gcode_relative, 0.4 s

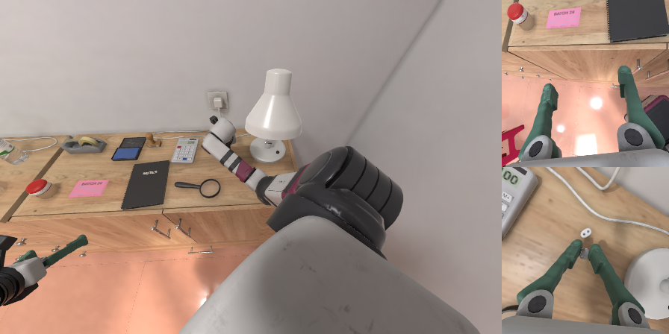R 532 -360 54, 44 -28 -86, -53 -85 0, 12. L 534 227 122, 61 -31 -73, -47 -88 -2, 100. Camera 99 -54 606, 39 -43 -81, -74 -67 0

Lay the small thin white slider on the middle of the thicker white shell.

T1 G91 G1 X6.7 Y-4.4 Z-1.4 A0.0 B0.0 C0.0 S12.0
